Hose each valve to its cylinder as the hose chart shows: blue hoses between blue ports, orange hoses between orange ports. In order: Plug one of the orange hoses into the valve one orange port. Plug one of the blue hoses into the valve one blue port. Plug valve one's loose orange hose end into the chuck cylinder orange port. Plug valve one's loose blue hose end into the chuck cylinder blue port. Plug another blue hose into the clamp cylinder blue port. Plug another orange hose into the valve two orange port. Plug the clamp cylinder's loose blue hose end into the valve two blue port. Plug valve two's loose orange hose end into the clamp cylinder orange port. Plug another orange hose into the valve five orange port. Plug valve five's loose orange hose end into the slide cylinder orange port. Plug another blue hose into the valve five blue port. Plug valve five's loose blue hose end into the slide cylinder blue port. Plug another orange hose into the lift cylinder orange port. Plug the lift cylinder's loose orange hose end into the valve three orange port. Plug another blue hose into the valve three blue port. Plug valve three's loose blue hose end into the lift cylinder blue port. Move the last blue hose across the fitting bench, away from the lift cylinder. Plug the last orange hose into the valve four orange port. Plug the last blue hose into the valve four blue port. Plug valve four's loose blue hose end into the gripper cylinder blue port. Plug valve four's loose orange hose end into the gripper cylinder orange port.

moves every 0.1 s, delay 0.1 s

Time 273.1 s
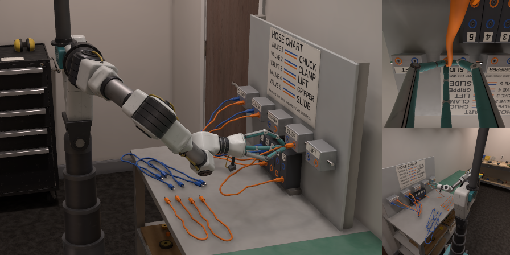C520 R582700756595512528481450585004t500491700i508505700m493504700e477644669

R511497504t500503499i497498499m502499499
R513496505t500505499i494496498m503499499
R515495504t500507498i490495497m502499501
R516495505t500509498i486494496m500500503
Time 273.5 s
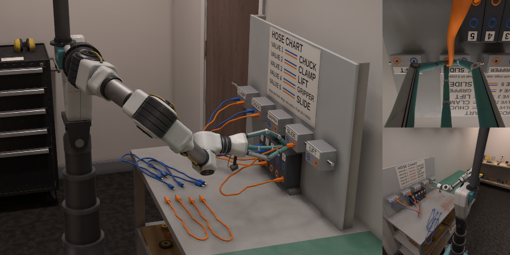C520 R583700756595512528481450585004t500491700i510505701m496503698e478644670

R517496504t500511497i485494495m501499503
R514497504500500500500t500512496i484494494
R514497504
hold
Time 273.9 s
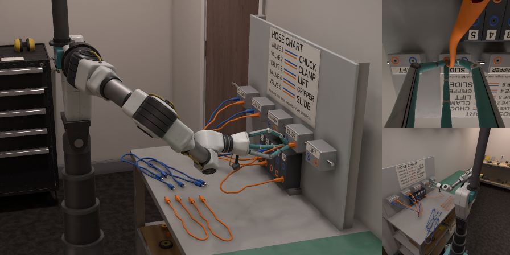C520 R585699757595513529481450585003t500492700i510505701m496503698e479644670

hold
R509499503
R503500502
R498501501
R494502501
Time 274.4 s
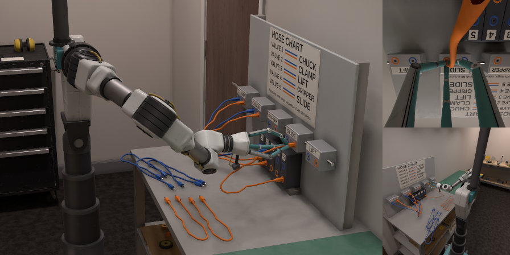C520 R585699757595513529481450585003t500493700i510505701m496503698e478644670

R494502501t500501499m498500501
Rm497499500
Ri485493494
Rt500504498i487493494m501498499
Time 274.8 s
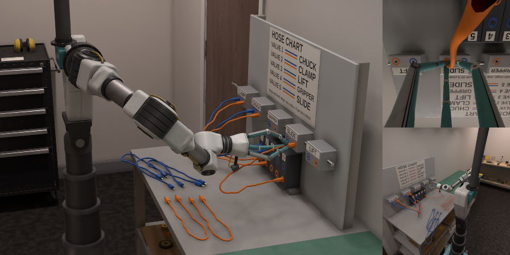C520 R584701757595512529481450585004t500492700i506506700m492504700e478644670

Rt500506498i487494494m505498498
Rt500508497i487494494m509498497
hold
hold
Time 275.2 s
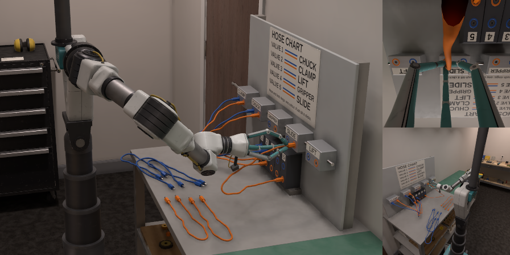C520 R584701757595512528481450585004t500492699i504506700m490504700e478644670

hold
hold
hold
Rt500502501i507504499m507498499
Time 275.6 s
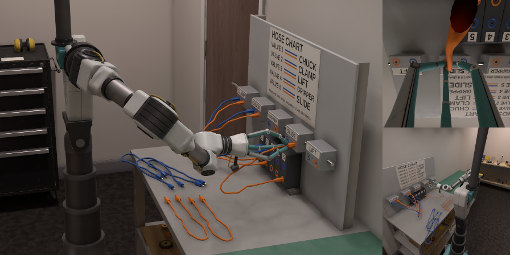C520 R584701757595512528481450585004t500493699i504506700m490504700e478644669

Rt500503501i506504498m511498498
Ri506503498m513497497
Rt500504499i510505500m513495496
Rt500504498i511506502m512493495
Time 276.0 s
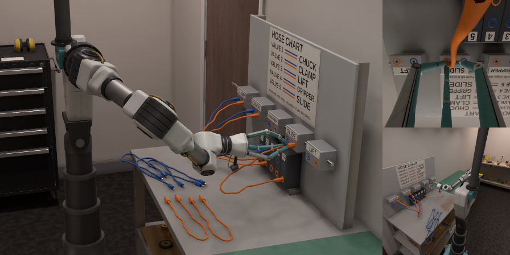C520 R583700756595512528481450585006t500493701i510510698m495505700e477644669

Rt500503496m510492494
hold
hold
Rt500500502i500500501m497500501
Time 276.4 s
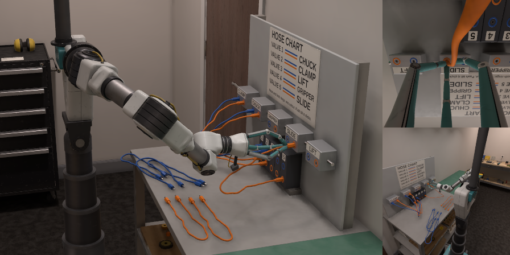C520 R584700756595512528481450585012t500494698i520516700m497503699e478644669

Rt500501503m495500501
Rt500503502i499500500m494500501
Rt500502501m497500500
Rt500501500m501500500
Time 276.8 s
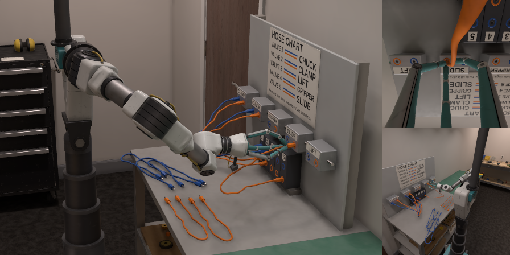C520 R583700756595512528481450585014t500494701i520516700m491503700e477644669

Rt500500498m503500500
Rt500497498
Rt500495498
Rt500498499m503500499
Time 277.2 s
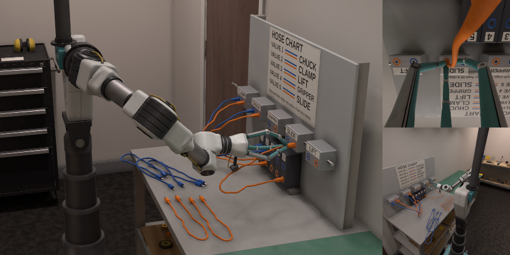C520 R583701757595512528481450585014t500492699i519516700m493503700e478644669

Rt500501500m505500498
R499497500t500503501m506500498
R497494499m507501498
R495490497m507501498
R492485496t500501500m505500498
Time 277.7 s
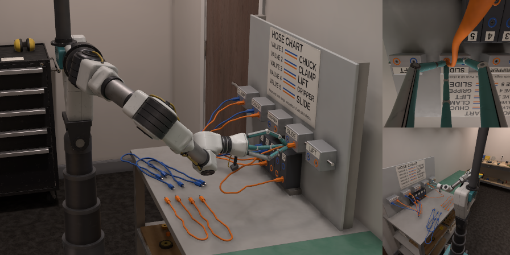C520 R583700756595512528481450585013t500493700i519516700m495504699e477644669

R491480496i502499500m499499500e489489490
R491480497i503498500m496499502
R492483498m496499502
R494489499m497499501
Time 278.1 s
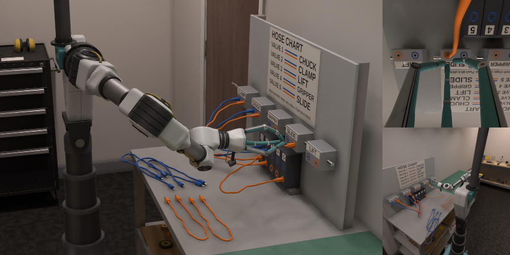C520 R581695755595512529481450585012t500493700i521515700m498504699e474641666

hold
hold
hold
B499499500
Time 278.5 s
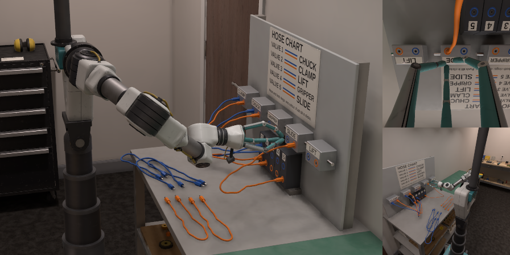C520 R580692754595512528481450585014t500493700i522514700m495504700e473640665

B491496500
B477491500
B463486500
R495497497500500499500 B456483500
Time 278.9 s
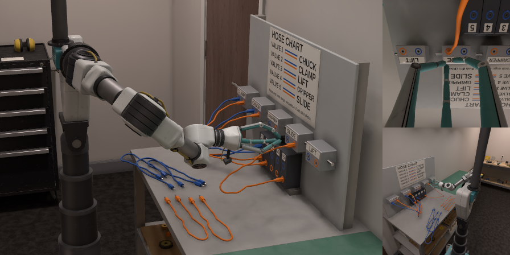C520 R575693751595513528481451585014t500493700i522514700m495504700e469640662

B456483500
B465487500
R501499503 B481493500
hold
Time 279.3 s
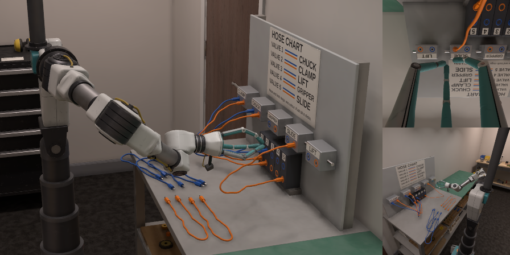C520 R561692738595512528481450585014t500493700i522514700m495504700e455640651

Ri501500500
hold
hold
hold
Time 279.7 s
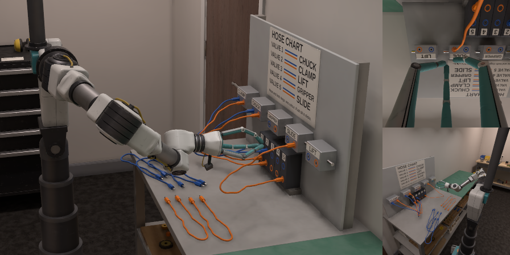C520 R561692740595512529481451585014t500493700i523514700m495504700e454640651

hold
hold
hold
hold
